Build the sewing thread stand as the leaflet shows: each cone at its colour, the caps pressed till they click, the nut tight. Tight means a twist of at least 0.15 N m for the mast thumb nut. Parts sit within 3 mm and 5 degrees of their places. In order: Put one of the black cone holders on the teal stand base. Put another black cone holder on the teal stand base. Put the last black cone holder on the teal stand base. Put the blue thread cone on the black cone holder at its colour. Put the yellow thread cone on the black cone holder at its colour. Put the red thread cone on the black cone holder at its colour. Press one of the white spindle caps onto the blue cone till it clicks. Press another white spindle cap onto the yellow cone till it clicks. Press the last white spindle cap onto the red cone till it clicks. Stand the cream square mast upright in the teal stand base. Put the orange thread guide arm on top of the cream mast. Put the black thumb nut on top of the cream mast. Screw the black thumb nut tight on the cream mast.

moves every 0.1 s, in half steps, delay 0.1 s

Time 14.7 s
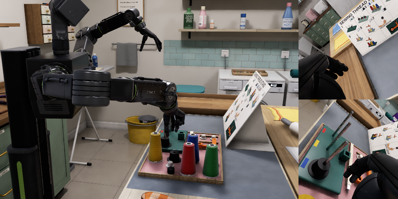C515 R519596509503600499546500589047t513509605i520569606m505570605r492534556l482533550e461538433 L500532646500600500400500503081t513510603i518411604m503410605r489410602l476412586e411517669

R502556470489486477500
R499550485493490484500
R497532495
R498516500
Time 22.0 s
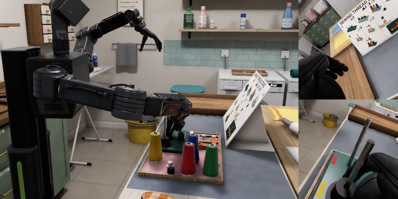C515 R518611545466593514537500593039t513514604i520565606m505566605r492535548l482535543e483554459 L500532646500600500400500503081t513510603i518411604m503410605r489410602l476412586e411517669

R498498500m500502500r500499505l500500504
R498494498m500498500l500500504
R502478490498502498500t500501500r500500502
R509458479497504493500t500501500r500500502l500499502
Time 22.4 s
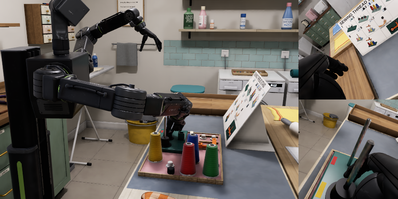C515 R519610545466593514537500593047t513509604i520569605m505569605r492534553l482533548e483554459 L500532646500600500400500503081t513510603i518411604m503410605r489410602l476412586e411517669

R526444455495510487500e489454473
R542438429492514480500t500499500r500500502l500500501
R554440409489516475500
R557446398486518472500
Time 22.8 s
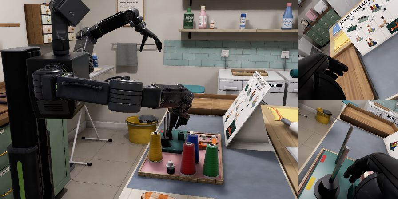C515 R524601537475596512543500590046t513510604i520569605m505569605r492534555l482533550e481548455 L500532646500600500400500503081t513510603i518411604m503410605r489410602l476412586e411517669

R560452394484518472500
R560456394484520472500m500501500e468466460
R561456397484520472500e470466467
R561456397482520471500e475468474
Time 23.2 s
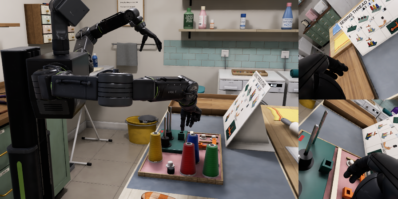C515 R536593519492600505553500585047t513509604i520569605m505569605r492534555l482533550e475541446 L500532646500600500400500503081t513510603i518411604m503410605r489410602l476412586e411517669

R562460395479518473500e476470478
R559470396479518473500
R556504404481518475500
R550542419482516478500
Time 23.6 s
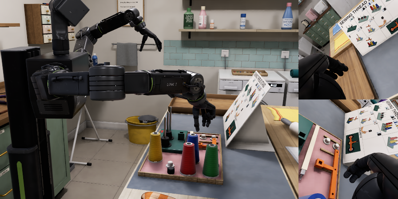C515 R547587501508599494562500579047t513509604i520569605m505570605r492534555l482533550e470536442 L500532646500600500400500503081t513510603i518411604m503410605r489410602l476412586e411517669

R535580444487512485500
R519600469
R505592487
R499570496e507526506
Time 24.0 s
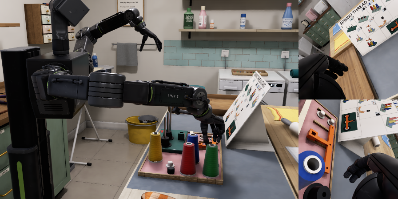C515 R553600491515598487567500574047t513509604i520569605m505570605r492534555l482533550e470540441 L500532646500600500400500503081t513510603i518411604m503410605r489410602l476412586e411517669

R496538499
hold
hold
hold
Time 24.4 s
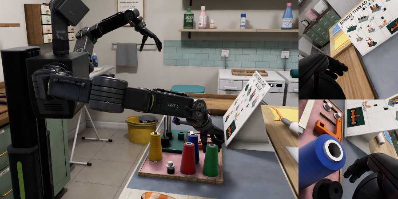C515 R553607491516598486567500574047t513509604i520569605m505570605r492534555l482533550e471544441 L500532646500600500400500503081t513510603i518411604m503410605r489410602l476412586e411517669

hold
R498514502
R495530503
R495540503498500500500
R496538501t500503500i500497500m500497500
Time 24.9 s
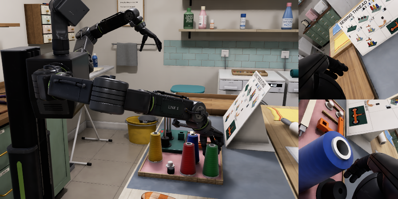C515 R553610491516598486567500574047t513509604i520569605m505570605r492534555l482533550e471545441 L500532646500600500400500503081t513510603i518411604m503410605r489410602l476412586e411517669

R498526500t500509500i500492500m500492500
R498516500t500512500i500488500m500488500
Rt500503500i500499500m500499500
Rt501510498i499495499m500495499r500500499l501500499
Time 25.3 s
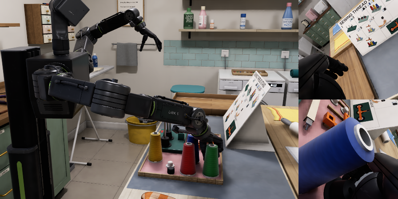C515 R553614492516598485567500574031t513517605i520561606m505561606r492534555l482533550e472547442 L500532646500600500400500503081t513510603i518411604m503410605r489410602l476412586e411517669

Rt502520495i499491498m500491497r500500497l501500498
Rt502526492i499487497m500487496
Rt502524492r500500498l500500498
R498496500t502526491i499486496m499486495r500500498l500500498
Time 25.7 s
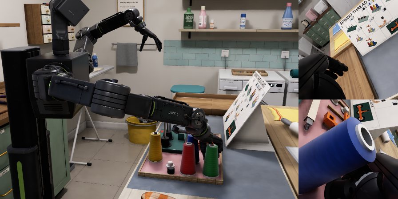C515 R553615492516598485567500574028t513520604i520560605m505561605r492534553l483533548e472547442 L500532646500600500400500503081t513510603i518411604m503410605r489410602l476412586e411517669

R498478500r500500498
R496452499r500500498l500500498
R496416501r500500498e490460492
R493390503e488450491
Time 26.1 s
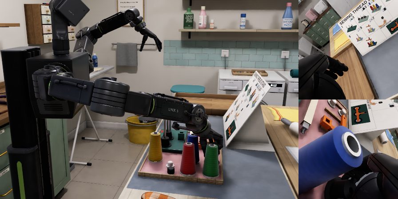C515 R553610492516598485567500574027t513520604i521560605m505561605r492534551l482533546e472546442 L500532646500600500400500503081t513510603i518411604m503410605r489410602l476412586e411517669

R488378518500498500500r500500498l500501498e489444496
R479380539502494502500e493446503
R467400567502490502500
R458424591502486502500r499501499l500501499
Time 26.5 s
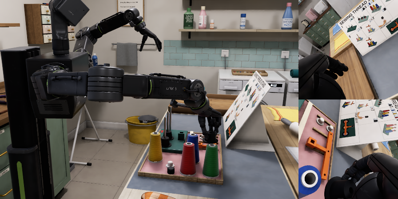C515 R551590496516598486566500576027t513520604i521559605m505561605r492534548l482534544e470537441 L500532646500600500400500503081t513510603i518411604m503410605r489410602l476412586e411517669

R450452610502484502500
R446470617502484502500
R443480621502484502500e529474545
R443484621502482500500r500501499e532474552
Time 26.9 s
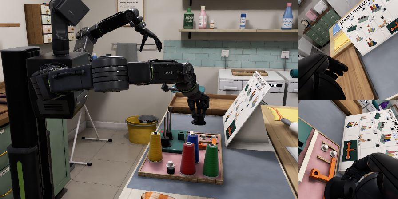C515 R543581515516598488558500581027t513520604i521559605m505561605r491535548l482535543e472531445 L500532646500600500400500503081t513510603i518411604m503410605r489410602l476412586e411517669

R443484621502482500500e531472556
R445484621502482502500
R445484623502482502500
R445484623502482502500
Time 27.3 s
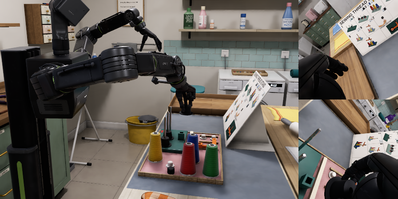C515 R533579536516598490550501587027t513520604i521559605m504561605r491535547l482535543e477526454 L500532646500600500400500503081t513510603i518411604m503410605r489410602l476412586e411517669

R443488623502484502500e530482578
R446492615502484500500e527484582
R455502593502486500500
R468512565502490500500
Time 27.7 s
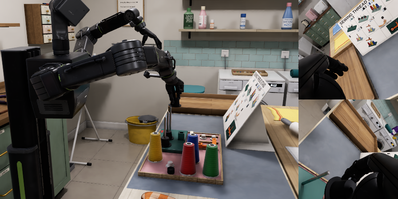C515 R524577557516598492541501591027t513520604i521559605m504561605r491535547l482535543e483523468 L500532646500600500400500503081t513510603i518411604m503410605r489410602l476412586e411517669

R480512535
hold
hold
hold
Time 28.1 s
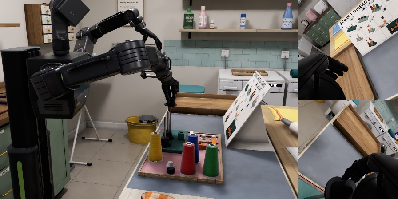C515 R521579564516598493538501593027t513520604i521559605m504561605r491535547l482535543e485523474 L500532646500600500400500503081t513510603i518411604m503410605r489410602l476412586e411517669

hold
R498500500
R498504500499500496500
R498508500499500494500
R496510499
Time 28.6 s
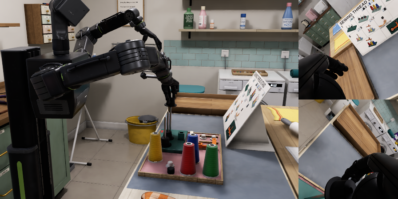C515 R521579564517598493538500593027t513520604i521559605m504561605r491535547l482535543e485523474 L500532646500600500400500503081t513510603i518411604m503410605r489410602l476412586e411517669

R498512500499500496500
R498512500
R498512500
hold
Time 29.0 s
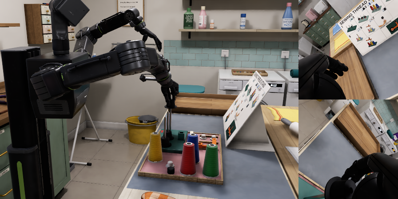C515 R521582565520598492538500593027t513520604i521559605m504561605r491535547l482535543e485524475 L500532646500600500400500503081t513510603i518411604m503410605r489410602l476412586e411517669

hold
hold
hold
hold
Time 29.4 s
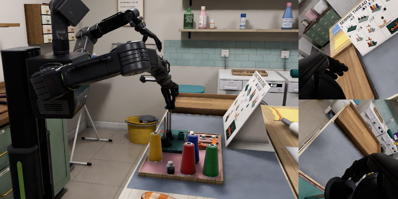C515 R521583564520598492538500593027t512520604i521559605m504560605r491535547l482535543e486524475 L500532646500600500400500503081t513510603i518411604m503410605r489410602l476412586e411517669

R498514498501500504500
R499530496504500511500
R501538494510500521500
R503536495514500532500
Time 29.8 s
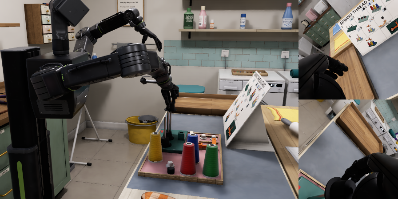C515 R521586564516599493538501593027t512520604i521559605m504560605r491535547l482535543e486526475 L500532646500600500400500503081t513510603i518411604m503410605r489410602l476412586e411517669

R503534495516500538500e509556488
R503532495518500541500e510560494
R505532497520500541500
R505534495518500541500
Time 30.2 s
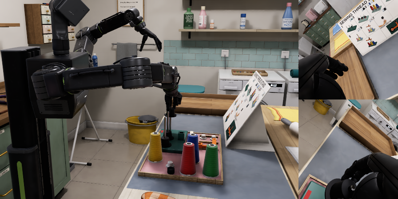C515 R522592564493600502538500593027t512520604i521559605m504560605r491535547l482535543e488535473 L500532646500600500400500503081t513510603i518411604m503410605r489410602l476412586e411517669

R505536495518500541500
R503540495516500540500
R501558496512500529500
R500574498507500516500
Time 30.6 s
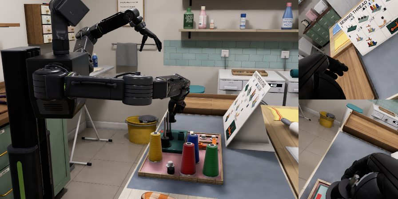C515 R522598564470595512537500593026t513520604i521558605m504560605r491535547l482535543e489547473 L500532646500600500400500503081t513510603i518411604m503410605r489410602l476412586e411517669

R498572498e499546512
R498556500t501520494i498491498m501490497e499532512
R496534499t500507498i499497499m501497499e500518508
R497518497t500499500i500501500m500501500e501506504
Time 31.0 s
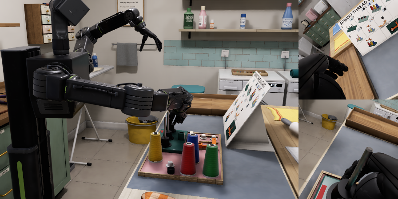C515 R522609564466593514537500593027t513519604i521558605m505560604r491535547l482535543e489556475 L500532646500600500400500503081t513510603i518411604m503410605r489410602l476412586e411517669

Rt500499500i500501500m499501500e502502502
R498502498t500499500i500502500m499501500
Rt500499500i500502500m500502500
Rt500494500i500506500m500505500r500500501l500500501
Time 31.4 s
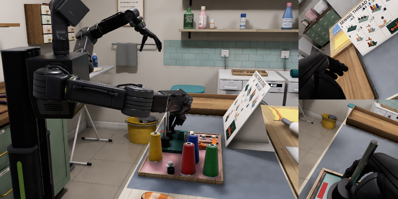C515 R522611564466593514537500593032t513517604i521560605m504563605r491535547l482535543e489557475 L500532646500600500400500503081t513510603i518411604m503410605r489410602l476412586e411517669

Rt500491500i500508500m501509500r500498503l501498502
R498498498t500493500m501506500r500499505l500498504
Rt500497500i499503500m501501500r500499503l500499503
R498494498m500499501r500500502
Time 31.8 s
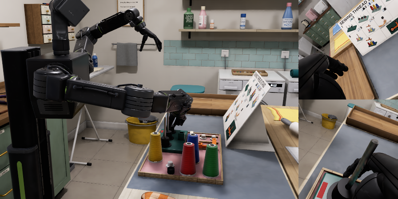C515 R522611564466593514537500593047t513509604i521568605m505570605r491534551l482533546e489557475 L500532646500600500400500503081t513510603i518411604m503410605r489410602l476412586e411517669

R498480498t500501500r500500502l501500501
R498458498l501500501
R498426500r500500502l500500501
R498398500r500500502l500500501
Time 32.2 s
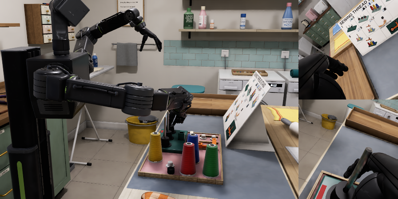C515 R522607564466593514538500593046t513510604i520568605m505569605r492534553l482533547e489556475 L500532646500600500400500503081t513510603i518411604m503410605r489410602l476412586e411517669

R498382500l500500501e501440494
R500380492i500501500r500500502l500500501e499432496
R506404462499500496500r500500501l500500501e491446474
R514434427496500491500t500499500l500500501e482460451
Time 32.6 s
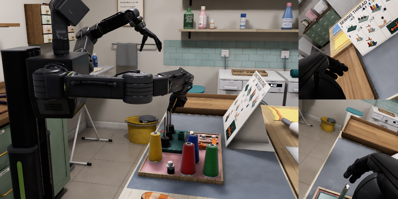C515 R522587564466593514538500593046t513510604i520569605m505569606r492534555l482533549e489546474 L500532646500600500400500503081t513510603i518411604m503410605r489410602l476412586e411517669

R521466396493500484500
R522490382492500482500i500501500m500501500l501500501
R525504376492498482500
R525508376492498482500t500499500
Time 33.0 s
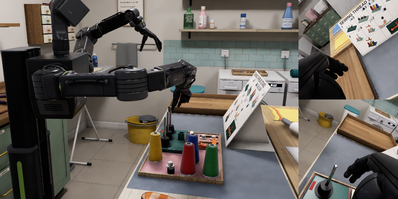C515 R526582546475596511538500593048t513509604i520570605m505569605r492534555l482533550e485541463 L500532646500600500400500503081t513510603i518411604m503410605r489410602l476412586e411517669

R525510376492498482500m500501500e461502432
R525508376492500482500t500499500i500501500
R525508376492500482500t500499500
R525508376490500479500t500499500i500501500m500501500
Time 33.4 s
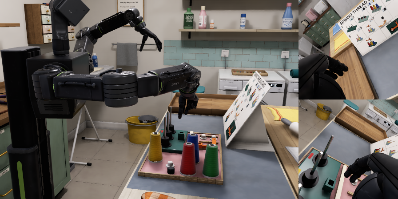C515 R531584525486599506537500593049t513508604i520570605m505570605r492534555l482533550e478542450 L500532646500600500400500503081t513510603i518411604m503410605r489410602l476412586e411517669

R522510378490500479500t500499500
R521514386492500482500e459504454
R515522411493500486500e468508467
R511528441e481508482
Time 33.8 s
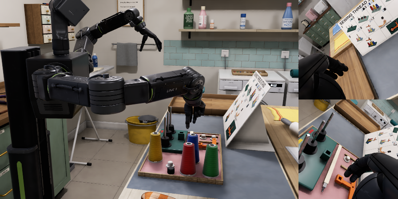C515 R536586504497600501537500593051t513508604i520571605m505571605r492534555l482533550e470543440 L500532646500600500400500503081t513510603i518411604m503410605r489410602l476412586e411517669

R504524470e491510492
hold
hold
hold
